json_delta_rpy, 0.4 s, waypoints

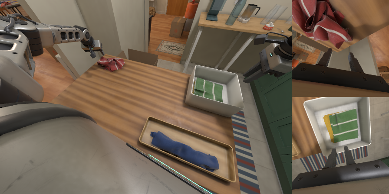R 586 -198 1051, 12 11 -99, 99 11 13, 25. L 530 662 946, 44 30 -84, -57 82 -1, 52. Base. Head 29 54. Camera 104 35 1340, 51 28 -81, 48 -88 0

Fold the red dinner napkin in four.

{"left": {"position": {"x": 3.6, "y": 4.8, "z": -19.5}, "rotation": {"roll": 0.6, "pitch": -0.3, "yaw": -2.5}, "grip": 0.50}, "base": {"forward": 0.0, "left": 0.1, "turn_left": 0.0}}
